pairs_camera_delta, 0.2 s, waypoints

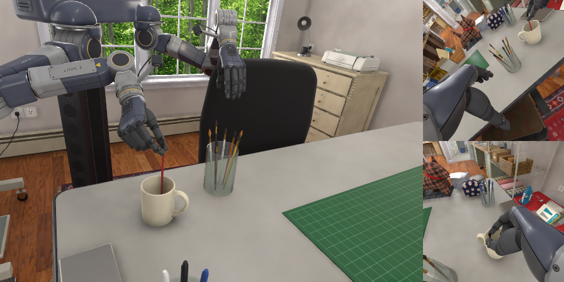R -117 17 630, 56 79 24, -16 39 -91, 2, tips 15 34 124, 17 59 125, 6 44 70, -10 41 62, -21 39 57. L 42 -168 888, -11 90 42, -27 -43 86, 96, tips 15 12 123, 21 -106 124, 4 -106 125, -13 -107 122, -28 -104 102. Camera 478, 9 -89 -45

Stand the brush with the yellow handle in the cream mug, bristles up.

R: position x=+0 y=+0 z=+0 grip=+8 thumb thumb_x=+0 thumb_y=-5 thumb_z=+0 index index_x=-1 index_y=+5 index_z=+0 middle middle_x=+0 middle_y=+0 middle_z=+2 ring ring_x=+0 ring_y=+0 ring_z=+2 little little_x=+0 little_y=+0 little_z=+1 | L: position x=+0 y=+0 z=+0 rotation rx=-0.1 ry=+0.0 rz=+0.0
